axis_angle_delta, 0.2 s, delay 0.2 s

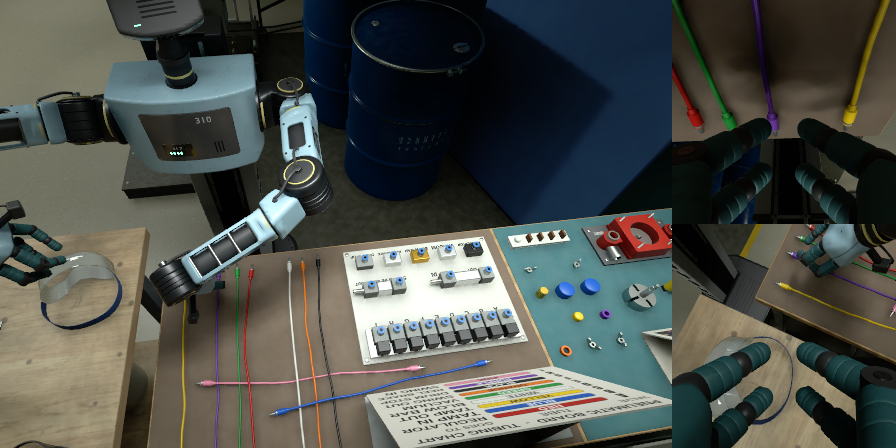R 418 -245 1142, -18 39 -90, 91 42 0, 17, tips 19 -17 131, 19 16 131, -19 16 131, -19 -16 131. L 377 -15 929, -50 4 -87, -8 -100 0, 17, tips 19 17 131, 19 -16 131, -19 -16 131, -19 17 131. Base. Camera 856 201 1786, -56 11 -82, 16 99 3

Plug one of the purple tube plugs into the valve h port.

right position: 0.0 0.0 0.0; gripper: 1.7; thumb: 0.0 0.0 0.0; index: 0.0 0.0 0.0; middle: 0.0 0.0 0.0; ring: 0.0 0.0 0.0
left position: -2.4 1.5 -2.8; rotation: 0.03 0.01 1.00 4.9; gripper: 0.4; thumb: 0.0 -0.7 -0.1; index: 0.0 0.7 -0.1; middle: 0.0 0.7 -0.1; ring: 0.0 -0.7 -0.1
base: 0.0 0.0 0.0
